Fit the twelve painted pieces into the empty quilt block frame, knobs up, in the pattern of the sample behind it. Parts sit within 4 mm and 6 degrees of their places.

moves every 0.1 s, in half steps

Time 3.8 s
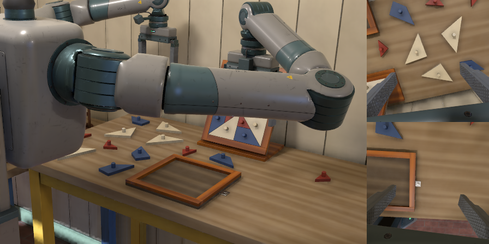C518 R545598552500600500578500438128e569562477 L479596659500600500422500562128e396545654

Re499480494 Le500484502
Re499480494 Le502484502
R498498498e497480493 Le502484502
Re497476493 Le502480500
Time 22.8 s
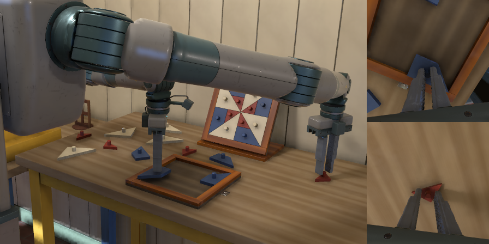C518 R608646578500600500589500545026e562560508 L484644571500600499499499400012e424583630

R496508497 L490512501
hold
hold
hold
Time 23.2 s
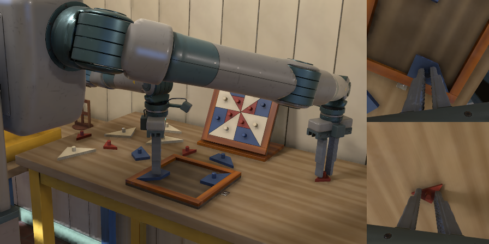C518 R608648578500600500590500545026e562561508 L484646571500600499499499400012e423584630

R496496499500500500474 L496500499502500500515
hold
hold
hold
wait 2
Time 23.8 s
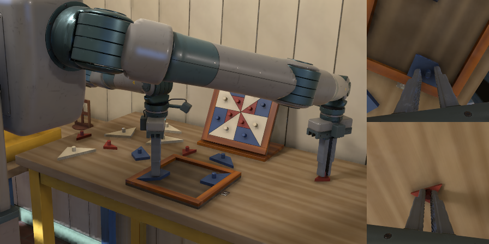C518 R608648578499600500590501545011e561561508 L484646571500600500499500400027e423584630

R496474499 L498474500
R492452499 L496452501
R474434496500504500500e514466476 L482442510500498500500
R451438491500510500500 L465452519500494500500
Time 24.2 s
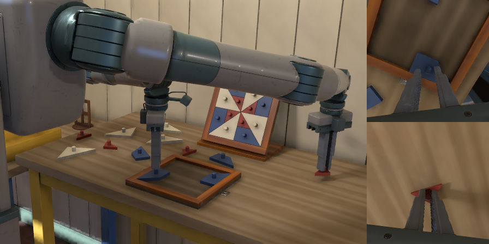C518 R607642578500600500590500544011e563558506 L483640571500600500499500400027e424580631

R413456487500518500500 L440470534500488500500
R381478484500524502500 L423484545500486500500
R361492483500528502500 L409496553500484500500
R355496483500530502500 L407500557500482500500
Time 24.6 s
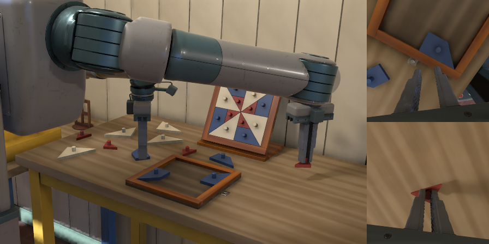C518 R590636576501600500595499532011e566556494 L471636578500600500507500400027e412579638

R353500480499530504500e505506468 L405500557500482502500
R353500480499530504500 L405498555500482502500
R353500480499530504500 L405498555500482502500
R353498480500530502500 L407498555500482500500
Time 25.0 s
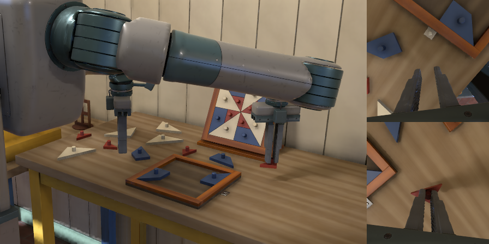C518 R564636573500600501599500514011e567557488 L455636589500600500518500402027e393579646

R355498483500530502500 L407500557500482500500
R355498483500530502500 L405500557500484500500
R355500483500530502500 L405500557500484502500
R355500483500530502500e489520537 L405498555500482502500e377470510
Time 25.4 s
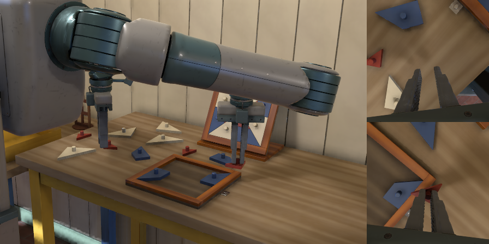C518 R539636570501600501600500496011e566560489 L439636599501600500529499404027e371577650

R363500484500528502500 L407500555502482502500
R379498484498524502500 L407504555502482500500
R407502486498518502500 L412514550500484500500
R435508490500514502500 L421524545500486500500
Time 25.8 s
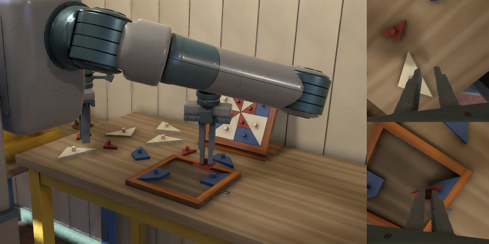C518 R518636568500600500598500481011e564564497 L423637609500600500539500408027e348572649

R464524495 L436526537500488502500
R484538496 L453522527502490502500
R496534497 L473512516
L489506506500498500500
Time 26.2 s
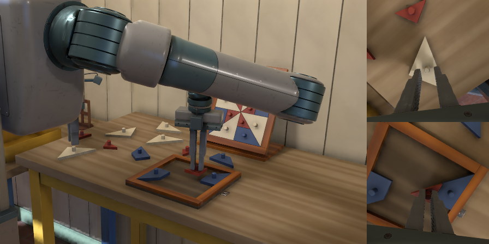C518 R513642568499600500597501477011e562568498 L414642615500600500545500411027e336570647

hold
hold
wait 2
L501498496
R505498497 L501498494
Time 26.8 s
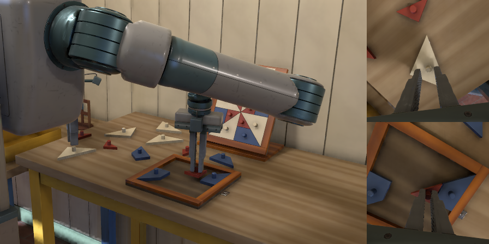C518 R513642568499600501597501477011e562568498 L413642615500600500545500411027e335570646

hold
L501498496
hold
hold
hold
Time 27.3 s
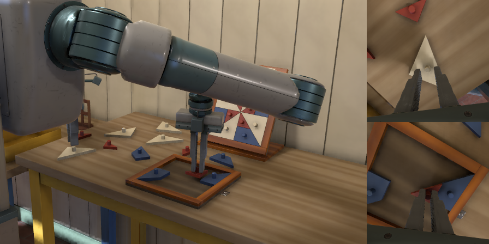C518 R514642567499600501597501477011e563568497 L414642615500600500545500411027e335570647

R498502498 L500510500
R498506498 L500522500
R498510498 L500528498
R500512498 L500526498
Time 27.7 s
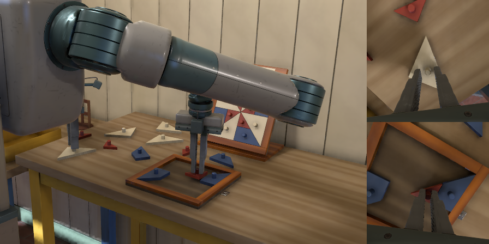C518 R514644567500600501597501477011e562569497 L414646615500600500545500410027e335571646

R503514496 L500518498
R503514494 L500510498
R503508494
L498500498
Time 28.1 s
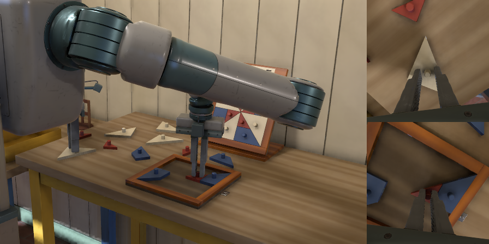C518 R514646567499600501597501477011e562570497 L414648615500600500545500410027e335573646

hold
hold
hold
R500500498500500500515 L500498498502500500474
hold
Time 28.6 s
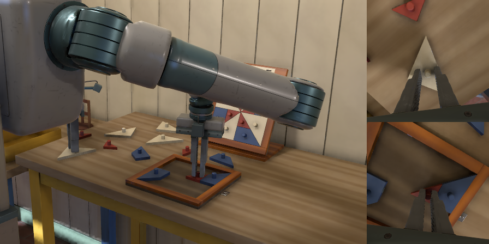C518 R514646567499600501597501477011e562570496 L414648615500600500545500411027e335573645

hold
hold
hold
hold
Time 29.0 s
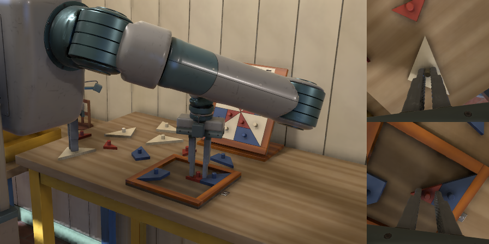C518 R514646567499600501597501477026e562570496 L414648615500600500545501410012e336573646

R498474498 L498476498e501482508
R500452498 L502452498
R511444492500498500500 L522436491500502500500
R525452483500494500500 L547440481500506500500
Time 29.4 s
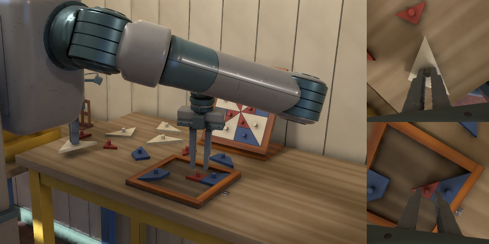C518 R515639566500600501598501478026e563567496 L416640614500600500544500410012e337569647

R545472470498490500500 L584460468500512500500
R562486463500488500500 L615478460500516500500
R573496456500488500500 L634492453500518500500
R577498455500486500500e515472427 L641496450500518500500e673526503
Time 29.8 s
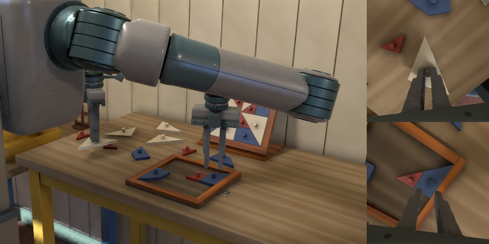C518 R526637560499600500599501485026e566563486 L436636607499600500535500406012e359573650

R576498453500486500500 L641498448500518500500e669520493
R573498454500486500500 L639498450500518498500e660512483
R574498452500486500500 L639498450500518498500
R573498454500486498500 L639498452500518498500
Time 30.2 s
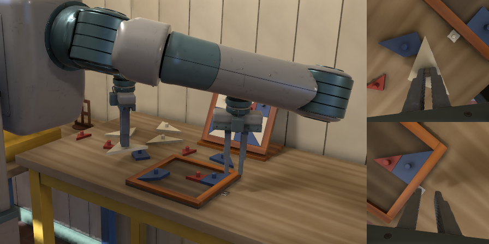C518 R538637553499600500600501493026e568558473 L457636600499600500526500404012e389576648

R575498455500486498500 L639498452500518498500
R573498456500484498500 L639498452500518498500
R573498456500486500500 L639498452501518496500
R571496456498486500500 L639498452501520496500
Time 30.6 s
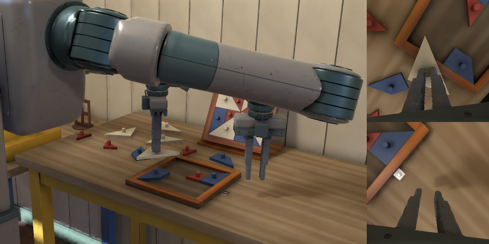C518 R553637544499600500600501503026e567555462 L485637589499600500514500401012e414576639

R567496457498486498500 L638498454501520496500
R560496462500488498500 L636496455503518496500
R549498469500490498500 L628498456500516498500
R536498477 L615498460500514498500
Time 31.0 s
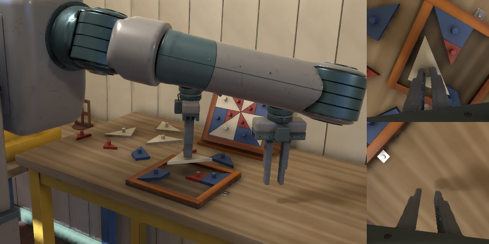C518 R564637537500600500599500510026e566553454 L509637581498600500503500400012e435573626

R520498487500496498500 L589500471501512496500
L561506483501508496500
L529524492
L510538498500502498500
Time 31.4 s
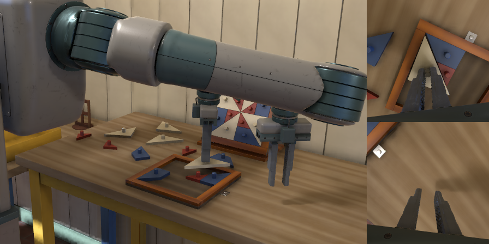C518 R566637536500600500599500511026e566552452 L520639577499600501498501400012e445571617

L500532500
hold
L498502500
hold
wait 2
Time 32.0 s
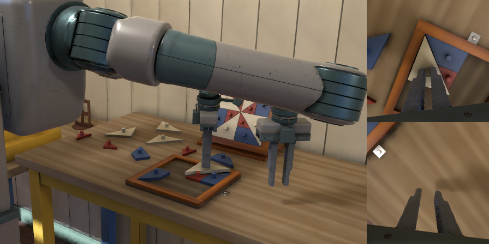C518 R566637536500600500599500511026e566552452 L520642577500600501498501400012e445573616

hold
L496498501
R496496501 L493498503
hold
hold
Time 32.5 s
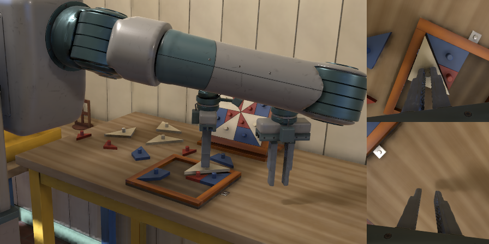C518 R565636536500600500599500511026e566552453 L520642578500600501498501400012e444573617

hold
R496498499
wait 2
L498500498500504500500
L498504498
L498510498
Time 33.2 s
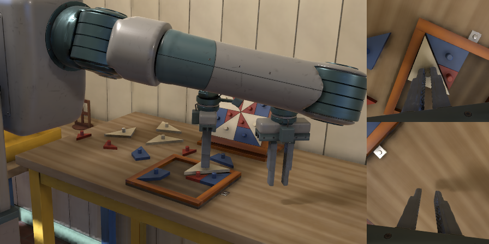C518 R565637536500600500599500511026e566552453 L520643578500600501497501400012e444573617

L500514500
L504514501
L506510501
hold
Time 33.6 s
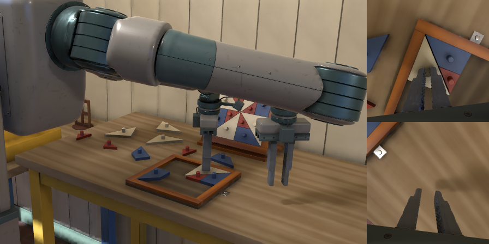C518 R565637536500600500599500511026e566552453 L521645578499600501496501400012e445575616

L500500500500500498500
hold
hold
L498500500500500500515
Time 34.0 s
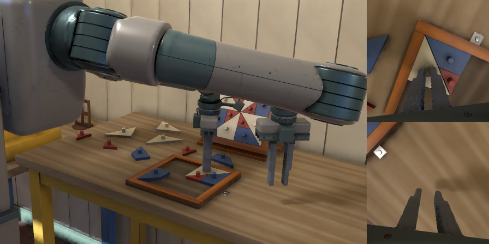C518 R565637536500600500599500511026e566552453 L521646578500600500496500400012e445575616

hold
hold
hold
hold
hold
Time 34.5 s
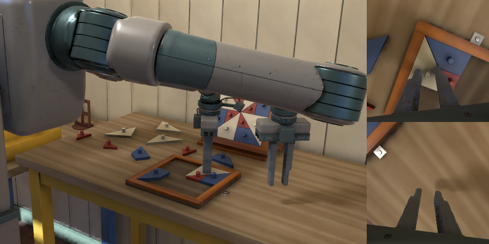C518 R565637536500600500599500511026e566552453 L521646578500600500496500400027e445575615

L498474500
L493452503
L478442513500492498500
R494498501500498500500 L453452527500484500500
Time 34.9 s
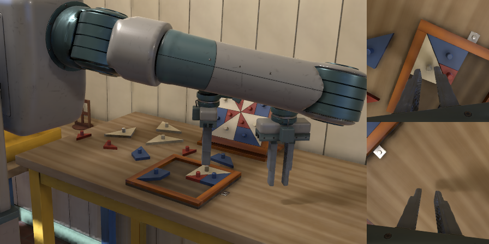C518 R565637536500600500599500511026e566552453 L519639579500600501498501400027e444572618

R478496515500494500500 L419470553500472500500
R455496534500486500500e506506541 L392486571500462500500
R420496561500476500500e509510574 L374496585500456500500
R393498583498468500500 L370500588500454502500
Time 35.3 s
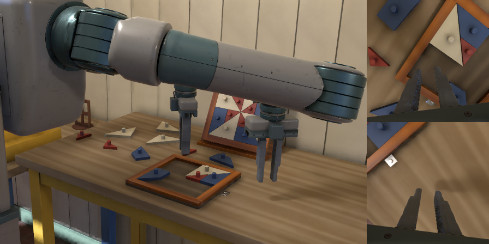C518 R556636543500600500598500521026e567553458 L501636591501600501521501402027e429573631

R375498595500464500500 L368500588500454502500
R370498598500462500500 L368500586500454502500
R368498598500460500500 L368500586500454502500
R366498599500460500500e482524649 L368498586498454502500
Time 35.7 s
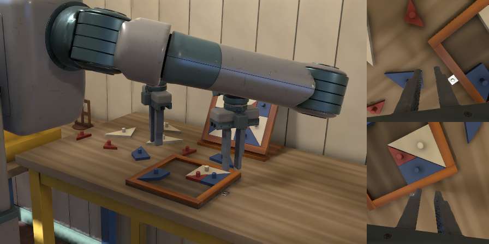C518 R534637561500600500590500543026e567558481 L479636607500600501547501412027e406575643

R368498600500460500500 L368498586498454502500
R368498600500462500500 L368500586500454502500
R368496598500462500500 L370498586500454500500
R368498598502462500500 L370498586500454500500
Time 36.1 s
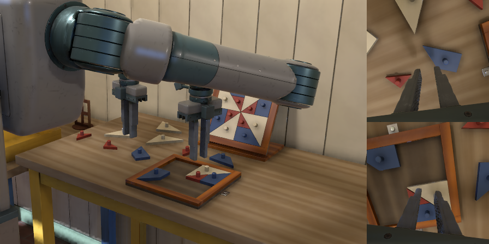C518 R511636579500600499577500563026e562562508 L456636623500600500570500429027e379574650

R368498598502460500500e432508646 L368498586500452502500
R370498598502460500500 L368498586500452502500
R370498598500460502500 L370500584500454502500
R373500596500462502500 L372500584500456500500
